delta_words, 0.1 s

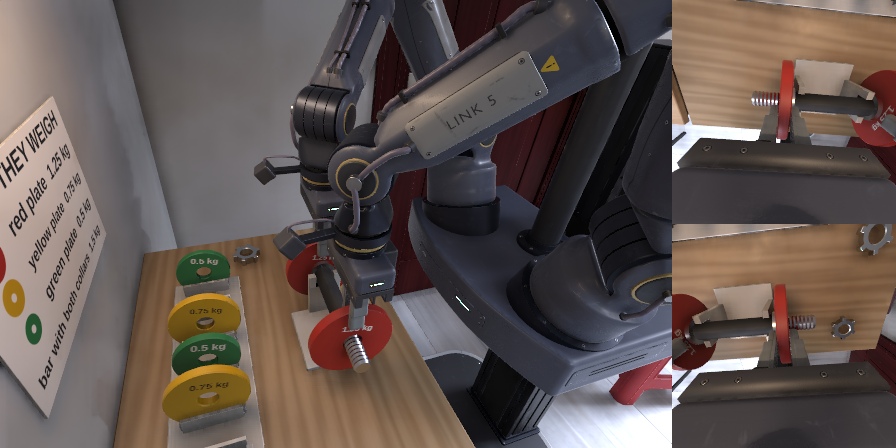R -10 386 500, 0 100 0, -30 0 95, 15. L 38 386 348, 0 100 0, -30 0 95, 15. Base. Camera 521, 2 57 82, 100 -4 0

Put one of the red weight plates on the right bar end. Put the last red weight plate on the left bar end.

R down 1 tipaway 0 open 21 L right 1 down 1 tipaway 0 open 21 B500500500
